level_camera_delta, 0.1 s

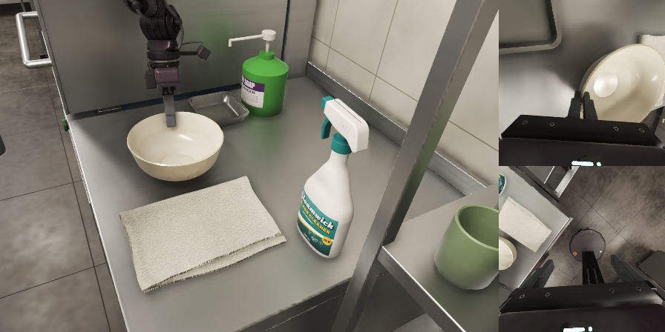R -214 187 192, 0 100 0, -30 0 -95, 110. L -150 478 741, 8 95 -29, 26 -30 -92, 5. Camera 547, 4 63 78, 100 -6 0

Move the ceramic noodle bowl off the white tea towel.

R499500499 L500502499498500499495
